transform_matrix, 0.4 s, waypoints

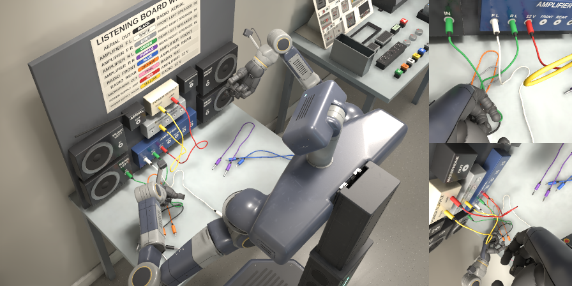R 460 -106 441, 4 100 -6, 20 -7 -98, 12, tips 17 27 107, 17 66 108, 6 43 74, -10 40 66, -21 39 60. L 433 141 113, -39 -64 -66, -84 -5 54, 13, tips 18 -27 107, 17 -66 108, 6 -43 74, -10 -40 66, -21 -39 60. Base. Camera -272 718 1571, 42 -45 -79, -71 -70 2
right matrix: 0.979 0.200 0.040 0.460 -0.027 -0.070 0.997 -0.106 0.202 -0.977 -0.063 0.441; gripper: 0.012; thumb: 0.017 0.027 0.107; index: 0.017 0.066 0.108; middle: 0.006 0.043 0.074; ring: -0.010 0.040 0.066; little: -0.021 0.039 0.060
left matrix: 0.378 -0.841 -0.386 0.433 -0.763 -0.046 -0.645 0.141 0.525 0.538 -0.660 0.113; gripper: 0.013; thumb: 0.018 -0.027 0.107; index: 0.017 -0.066 0.108; middle: 0.006 -0.043 0.074; ring: -0.010 -0.040 0.066; little: -0.021 -0.039 0.060
base: 0.000 0.000 0.000

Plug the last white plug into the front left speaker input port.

right matrix: 0.979 0.200 0.040 0.460 -0.027 -0.069 0.997 -0.106 0.202 -0.977 -0.063 0.441; thumb: 0.018 0.028 0.107; ring: -0.010 0.040 0.065; little: -0.022 0.040 0.059
left matrix: -0.041 -0.853 -0.520 0.385 -0.861 0.294 -0.414 0.135 0.506 0.431 -0.747 0.110; gripper: 0.012; middle: 0.006 -0.043 0.073
